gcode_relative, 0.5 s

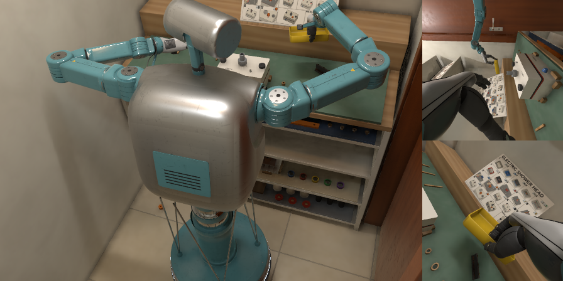R 603 -256 1030, 9 3 -100, 95 31 10, 0, tips 17 42 123, 22 54 125, 6 53 125. L 466 206 1024, 78 -15 -61, -12 92 -38, 96, tips 15 21 118, 21 -115 119, 4 -115 120. Base. Camera -765 -413 1984, 60 29 -74, 32 -94 -10

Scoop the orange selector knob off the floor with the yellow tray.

T1 G91 G1 X-2.2 Y48.4 Z19.6 A0.4 B-0.9 C4.2 S0.0
T2 G91 G1 X9.9 Y-10.9 Z5.3 A1.2 B-10.5 C-5.8 S96.0
